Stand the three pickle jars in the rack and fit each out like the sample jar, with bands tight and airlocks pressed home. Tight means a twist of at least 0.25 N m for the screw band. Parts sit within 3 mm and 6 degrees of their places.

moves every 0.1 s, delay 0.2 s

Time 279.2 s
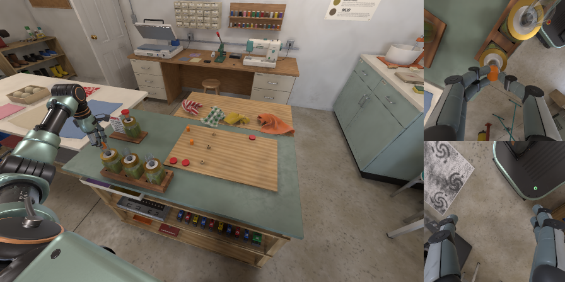C544 R568738199492597478454516587126t500425646i512574647m488574647e547620165 L375630381498600499525500403013t500515645i512485646m488485647e388584306

Lt500504500i500496500m500496500
Lt500507500i500493500m500493500
Lt500506500
hold
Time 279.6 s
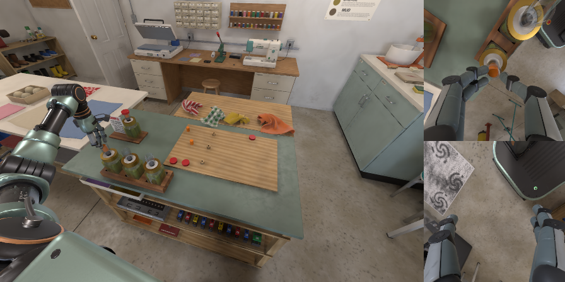C544 R568738199492597478454516587126t500425646i512574647m488574647e547620165 L375630381498600499525500403022t500520645i512480646m488480647e388584306

Lt500502500
L500497499
L496493498
L493490497
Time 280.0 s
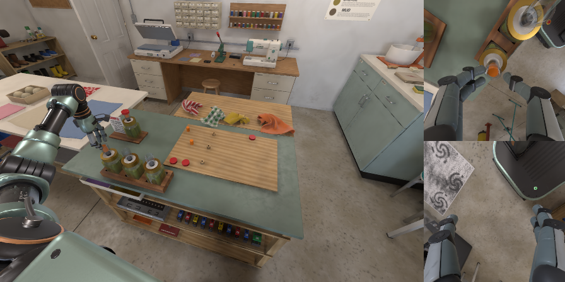C544 R568738199492597478454516587126t500425646i512574647m488574647e547620165 L374630381498600499525500403030t500524645i512477646m488477647e388584307

L494491497
hold
L501498499
hold
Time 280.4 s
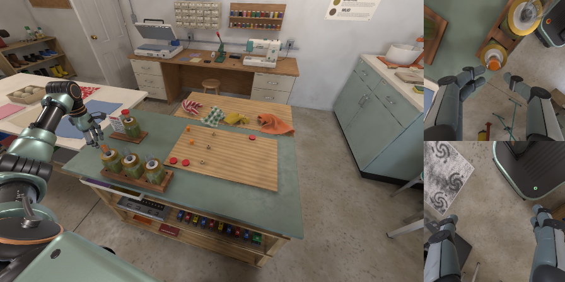C544 R568738200492597478454516587126t500425646i512574647m488574647e547620165 L372627381498600499525500403030t500524645i512477646m488477647e387582307

hold
L501499499
B503499496
B510494484
B521488467
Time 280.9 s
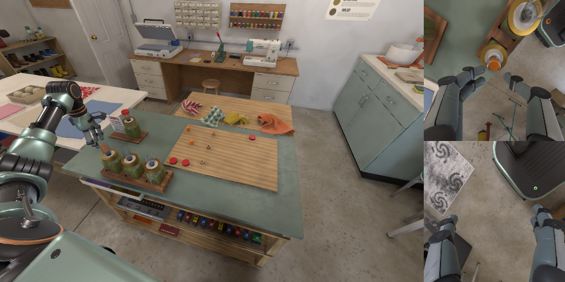C544 R568738200492597478454516587126t500425646i512574647m488574647e548620165 L372627381498600499525500403030t500524645i512477646m488477647e388583307

B532481450
B540476438
B543473433
B542474433
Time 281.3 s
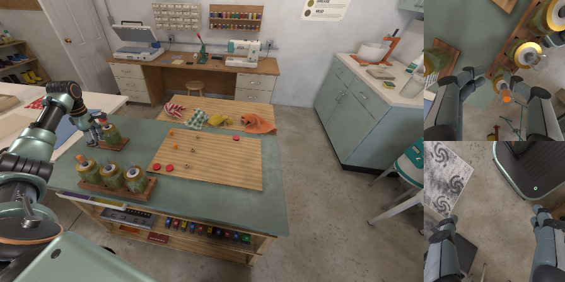C543 R569738200492597478454516587126t500425646i512574647m488574647e549620166 L373627381499600500525500403030t500524645i512477646m488477647e389583308

B538477439
B532481449
B522487465
B511493480
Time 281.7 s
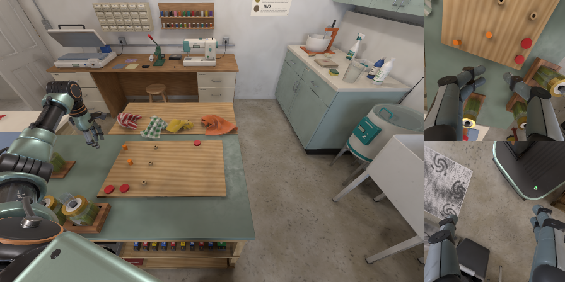C544 R567738198492597478454516587126t500425646i512574647m488574647e546620163 L372627380498600499525500403030t500524645i512477646m488477647e386582305

hold
hold
hold
hold
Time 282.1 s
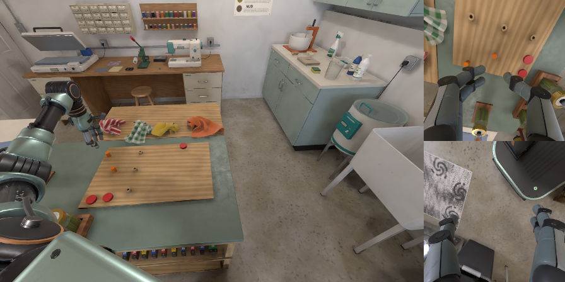C544 R568738199492597478454516587126t500425646i512574647m488574647e547620164 L372627380498600499525500403030t500524645i512477646m488477647e387582306

hold
L504498501500501500500
hold
hold
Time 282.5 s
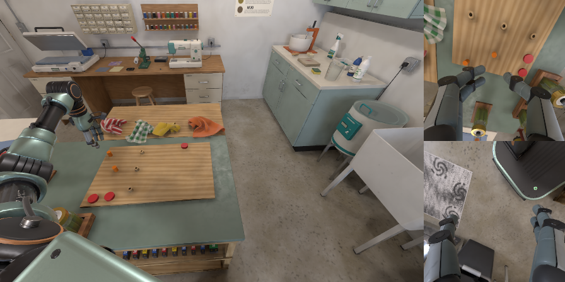C544 R568738199492597478454516587126t500425646i512574647m488574647e547620164 L372627381498600499525500403030t500524645i512477646m488477647e388583306

hold
hold
L501515499
L501533499
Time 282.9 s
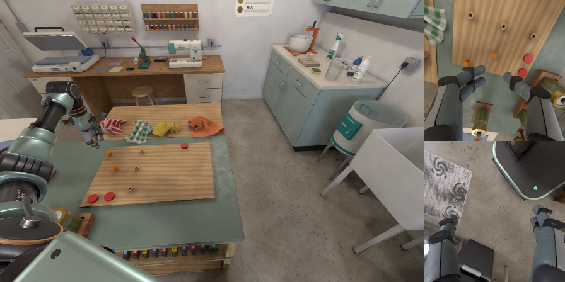C544 R568738200492597478454516587126t500425646i512574647m488574647e548620165 L372627381498600499524500403030t500524645i512477646m488477647e388583307

L501546498
L500551498
L499554497500499500500
L499552497
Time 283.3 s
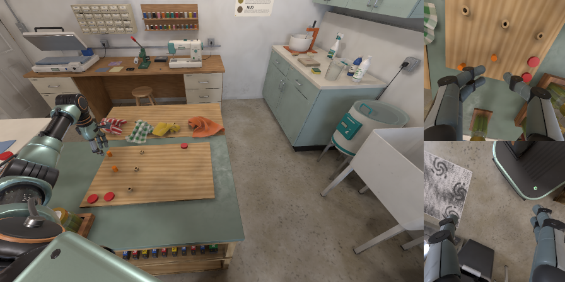C544 R568738199492597478454516587126t500425646i512574647m488574647e547620165 L372645380499600499524499403031t500524645i512477646m488477647e390589306

L500549498
L501541500
L501531500
L501520499
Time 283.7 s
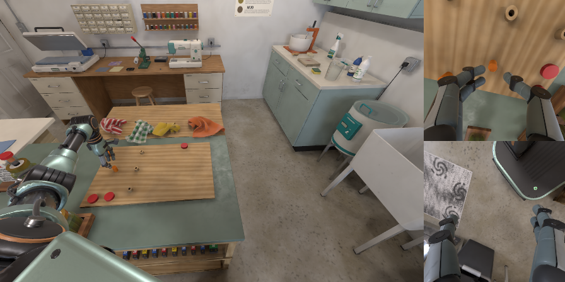C544 R568738199492597478454516587126t500425646i512574647m488574647e547620165 L372664380499600499525499403031t500524645i512477646m488477647e395594307

L500509499
L500502499
hold
hold
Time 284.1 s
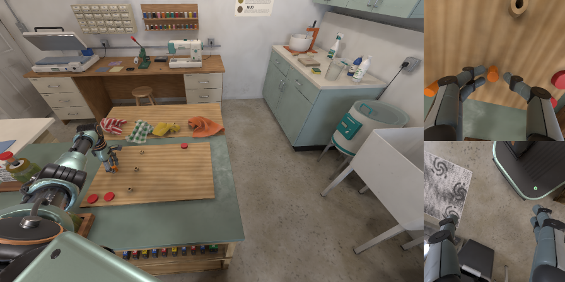C544 R568738199492597478454516587126t500425646i512574647m488574647e547620165 L372672380499600499525499403031t500524645i512477646m488477647e400596310

L501497499t500492500i500508500m500509500
L501496499t500488500i500512500m500512500
Lt500489500i500512500m500512500
Lt500497499i500503499m500503499
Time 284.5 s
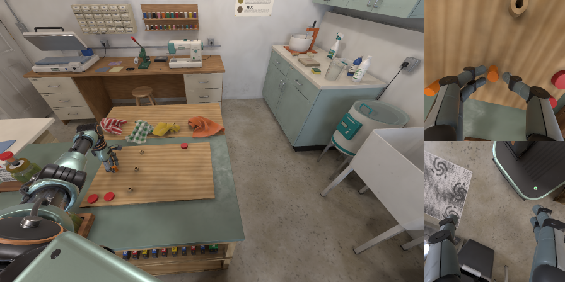C544 R568738199492597478454516587126t500425646i512574647m488574647e547620165 L372672380499600499525500403023t500520646i512480647m488481647e400596310

Lt500494497i500504498m500505497
Lt500490495i500506497m500507496
hold
Lt500490496i500507497m500507497
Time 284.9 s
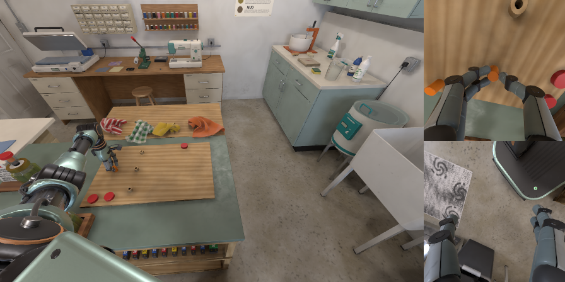C544 R568738199492597478454516587126t500425646i512574647m488574647e547620165 L372672380498600499525499403012t500515645i512486646m488486646e400596310

L501496499
L500483498
L497468496500501500500i500507498m500507498
L492453493500504500500
